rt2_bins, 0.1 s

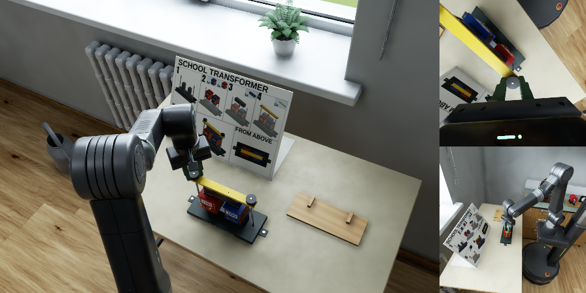R 471 229 165, 0 0 -100, -82 57 0, 27. Base. Camera 11 -308 1110, 47 43 -77, 58 -81 -10

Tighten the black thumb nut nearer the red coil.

0 128 128 128 128 128 126 255 128 128 128
